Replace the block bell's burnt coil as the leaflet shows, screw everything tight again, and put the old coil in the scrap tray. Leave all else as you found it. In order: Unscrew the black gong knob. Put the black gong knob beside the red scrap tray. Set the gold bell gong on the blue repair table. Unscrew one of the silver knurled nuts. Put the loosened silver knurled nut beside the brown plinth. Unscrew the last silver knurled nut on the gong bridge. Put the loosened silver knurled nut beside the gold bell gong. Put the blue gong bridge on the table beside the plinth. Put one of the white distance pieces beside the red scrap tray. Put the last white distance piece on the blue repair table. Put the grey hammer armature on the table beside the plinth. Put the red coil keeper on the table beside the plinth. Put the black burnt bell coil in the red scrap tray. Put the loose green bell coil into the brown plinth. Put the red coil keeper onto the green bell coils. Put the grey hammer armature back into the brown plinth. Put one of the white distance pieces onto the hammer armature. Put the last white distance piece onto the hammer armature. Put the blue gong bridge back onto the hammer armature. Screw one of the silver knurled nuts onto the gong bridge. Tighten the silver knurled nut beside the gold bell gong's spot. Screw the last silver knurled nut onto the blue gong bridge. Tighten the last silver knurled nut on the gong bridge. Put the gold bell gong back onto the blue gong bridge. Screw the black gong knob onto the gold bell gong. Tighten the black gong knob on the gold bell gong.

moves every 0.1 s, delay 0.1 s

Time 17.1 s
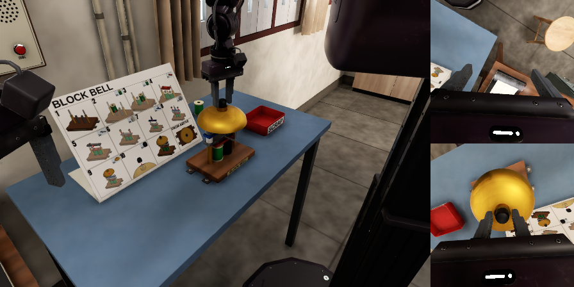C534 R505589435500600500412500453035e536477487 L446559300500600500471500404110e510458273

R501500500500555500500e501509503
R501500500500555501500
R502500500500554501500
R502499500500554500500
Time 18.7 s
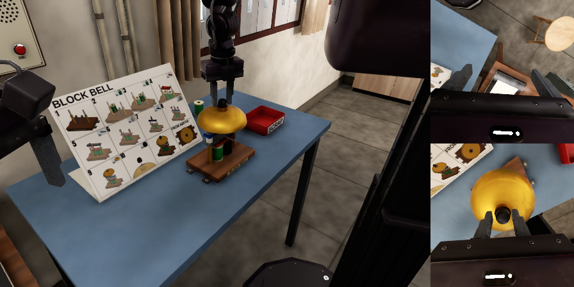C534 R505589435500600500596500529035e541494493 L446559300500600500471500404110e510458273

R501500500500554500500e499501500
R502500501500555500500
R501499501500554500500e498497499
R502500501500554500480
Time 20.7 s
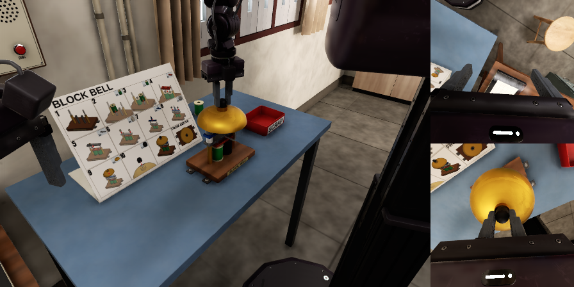C534 R505589434500600500585500553025e539486491 L446559300500600500471500404110e510457273

R501499501500446500500
R500499501500446500500
R500499501500446500500e494489493
R500499500500446500500
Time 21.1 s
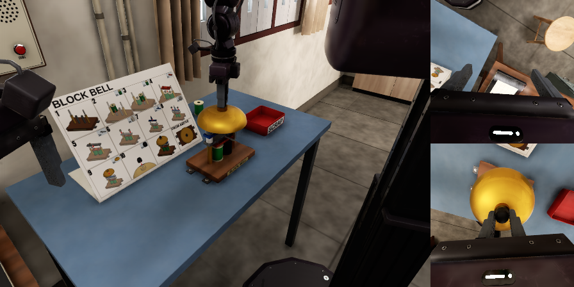C534 R506589435500600500519500598025e538482490 L446559300500600500471500404110e510458273

R500499500500445501500e498498498
R500499500500445501500
R500499500500446501500e498499497
R500499500500446501500e500503500
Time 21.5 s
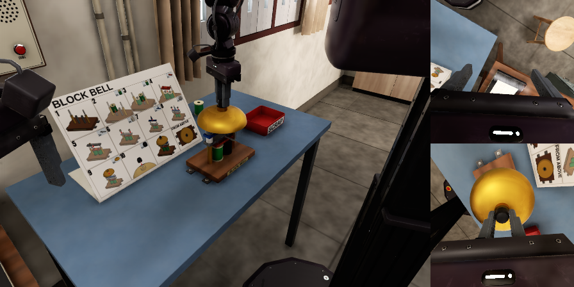C534 R505589435501600500440500580025e537479488 L446559300500600500471500404110e509457273

R501499499500446500500
R501499499500445500500e499501500
R501499499500445500500
R501499499499446500500
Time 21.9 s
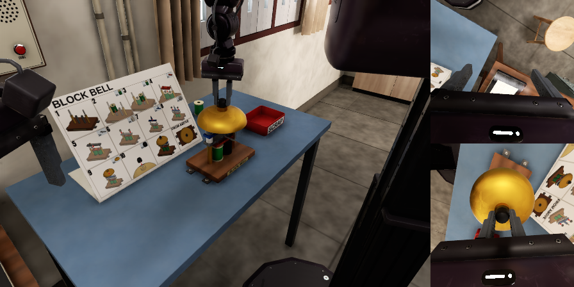C534 R505589435500600500400500510025e537479488 L446559300500600500471500404110e510458273

R502499499499446500500
R502499499500448500514
R502499499500464500511
R502499499499481500500
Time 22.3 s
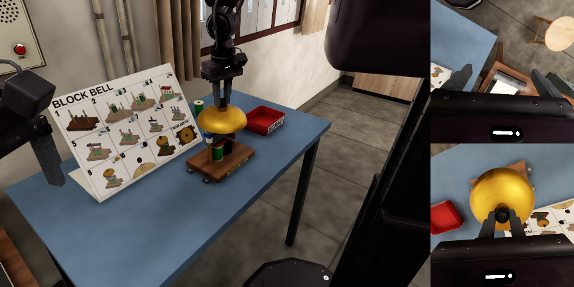C534 R505589435500600501424500435025e536476487 L446559300500600500471500404110e510458273

R502499500500492500500
R502500501
R501500501500500500500
R501500501
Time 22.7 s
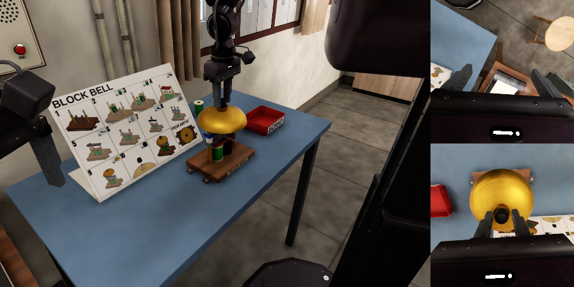C534 R505589434500600500437500422036e536475486 L446559300500600500471500404110e510458273

hold
hold
hold
R502499501500523500500
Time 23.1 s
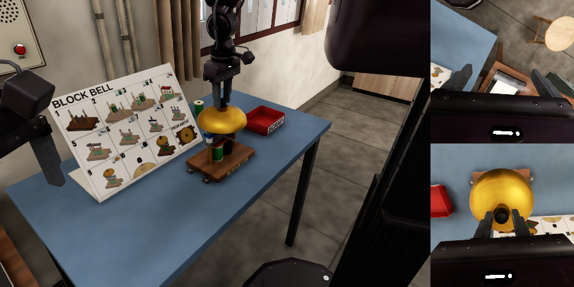C534 R505589434500600500437500422036e536475486 L446559300500600500471500404110e510458273

R502499501500547500500
R502499501500555500500
R502500501500555500500
R502500501500555500500
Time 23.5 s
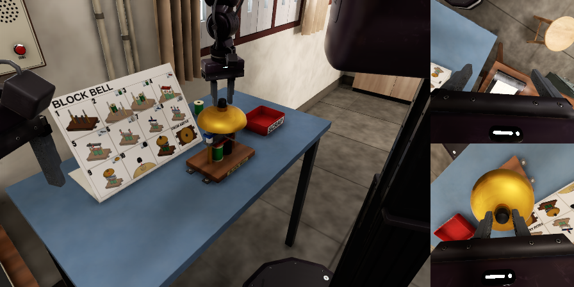C534 R505588435501600500403501477036e537479488 L446559300500600500471500404110e510458273

R501500501500555501500
R501500501500555501500e502507503
R502500501500555500500
R501499500500555500500
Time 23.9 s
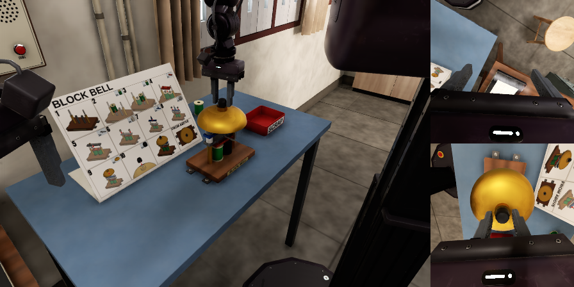C534 R505589435500600500418500557036e539484490 L446559300500600500471500404110e510457273

R501499500500555500500
R501499501500555500500
R502500501500556500500e501508502 Le497500503
R502500500500556500500
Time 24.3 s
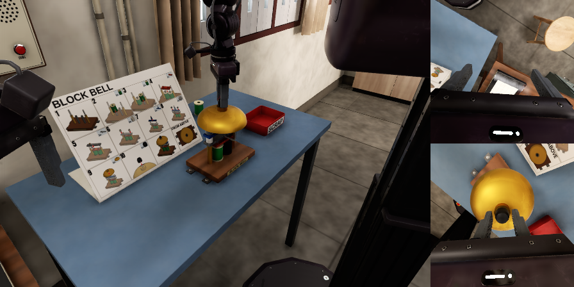C534 R505588435501600500488500599036e540488492 L446559300500600500471500404110e510457273

R501499500500555500500
R502500501500555500500
R502500501501555500500e500506501
R501500500501555500500
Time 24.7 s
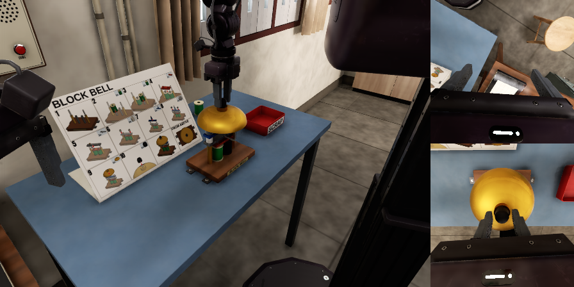C534 R506589435500600500567500575036e541492493 L446559300500600500471500404110e510457273

R501499500500555500500e498498499
R501499501500555500500
R501499501500555500500e500503500
R502500501500555500500e499501499
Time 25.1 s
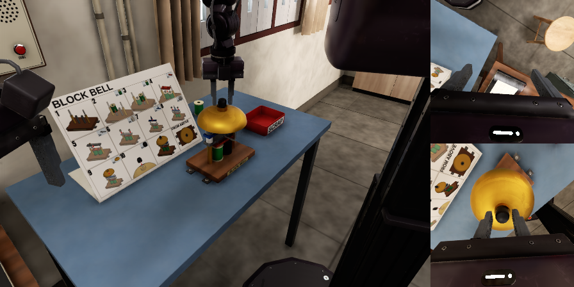C534 R505588434500600500600500500036e541493493 L446559300500600500471500404110e510457273

R502500501500555500500e497495498
R501500500500555500500
R501499500500555500480e500505500
R501499501500555500500e498497499
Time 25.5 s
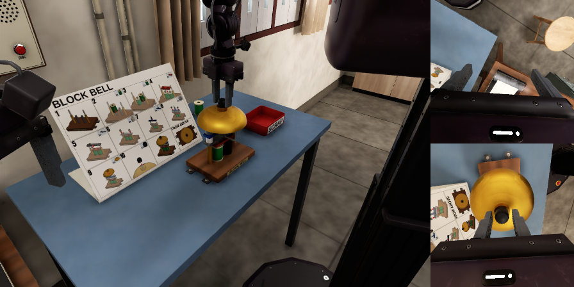C534 R505589434500600500567500426036e541493493 L446559300500600500471500404110e510458273

R502500501500552500500
R502500501500532500500
R502499501500507500500e499497500
R502499501500479500500
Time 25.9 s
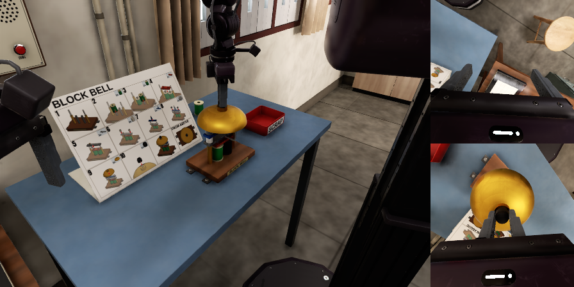C534 R505589435500600500514500401024e541493493 L446559300500600500471500404110e510458273

R502499501500456500500
R502499500500447500500
R502499500500446500500e495491496
R502499500500445500500
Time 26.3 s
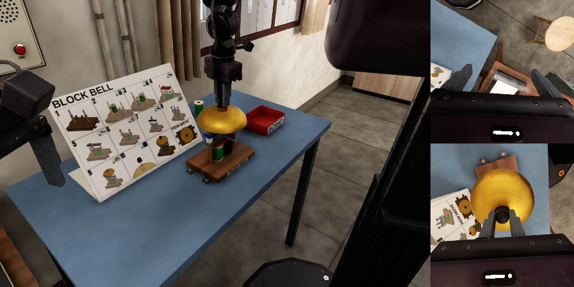C534 R505589435500600500570500429024e541491492 L446559300500600500471500404110e510457273

R502499500500445500500
R502499501500446500500
R502499501500446500500
R502499501500446500500
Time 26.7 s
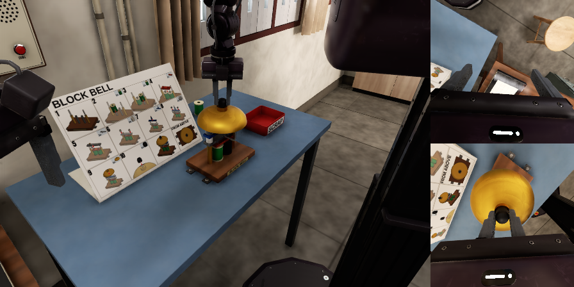C534 R505588435500600500600500504024e540487492 L446559300500600500471500404110e510457273

R502499501500446500500
R502500501500446500500e497490497
R502500501500446500500
R502500501500445500500
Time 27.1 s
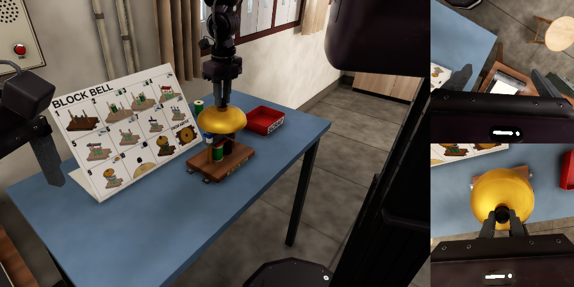C534 R505588435500600500565500576024e539484491 L446559300500600500471500404110e510457273

R502499501500445500500e496489495
R502499500500445500500
R502499500500446500500
R502499500500446500500e498498498
